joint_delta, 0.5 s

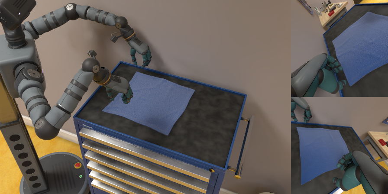R joints 52 85 -17 115 88 -92 34, 384 -334 142, -6 11 -99, 99 -8 -7, 29, tips 15 25 125, 21 68 126, 4 69 125, -12 70 122, -28 71 109. L joints 108 5 -113 54 121 -47 -6, 579 -62 69, 0 0 -100, -67 74 0, 29, tips 15 -25 125, 21 -68 126, 4 -69 125, -12 -70 122, -27 -71 109. Torso joints 725. Camera 166 -1200 964, 27 68 -68, 93 -36 0

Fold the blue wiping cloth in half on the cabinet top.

R675434274540492482707499t500500500i500499500m500500500r500500500l500500500 L501498496499505502499499t500500500i500501500m500500500l500500500
